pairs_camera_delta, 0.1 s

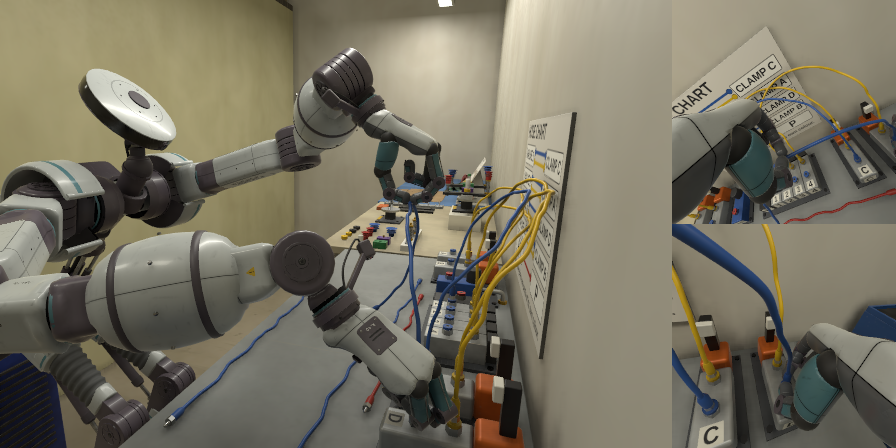R 110 252 554, 30 85 43, 59 19 -79, 0, tips 24 43 133, 27 71 136, 9 56 79. L 134 -36 732, 7 97 21, -97 1 25, 0, tips 24 -47 134, 28 -66 136, 9 -56 78. Base. Camera 433, 1 -97 -22

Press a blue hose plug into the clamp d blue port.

R: position x=+0 y=-9 z=-1 thumb thumb_x=+2 thumb_y=+13 thumb_z=-6 index index_x=+3 index_y=-15 index_z=-9 middle middle_x=+0 middle_y=+0 middle_z=+0 | L: position x=+0 y=+0 z=+0 thumb thumb_x=+1 thumb_y=-9 thumb_z=-5 index index_x=+1 index_y=+8 index_z=-4 middle middle_x=+0 middle_y=+0 middle_z=+1 | base forward=+0 left=+0 turn_left=+0.0
